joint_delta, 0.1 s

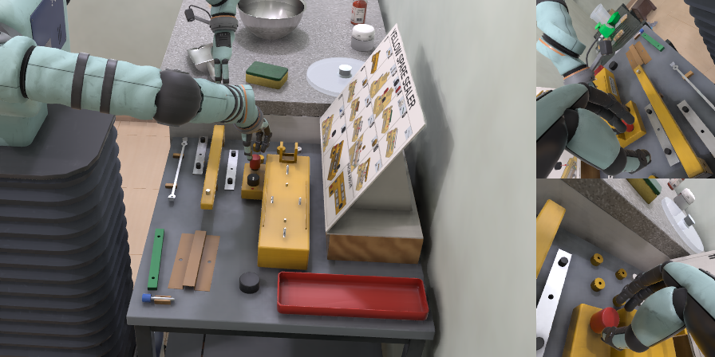R joints 85 17 -102 75 76 -29 38, 470 107 880, 0 0 -100, 48 88 0, 30, tips 12 18 104, 18 60 106, 3 61 105. L joints 72 84 -87 118 128 -43 -40, 381 229 986, 0 0 -100, -17 98 0, 33, tips 13 -16 104, 18 -62 105, 3 -62 105. Torso joints 321. Base. Camera 515 -1179 1769, -1 80 -60, 100 4 4

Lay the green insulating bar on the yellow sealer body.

R510513515532458459595500t500500500i500500500m500500500 L500500500501500500500499t500500500i500500500m500500500 B500500500
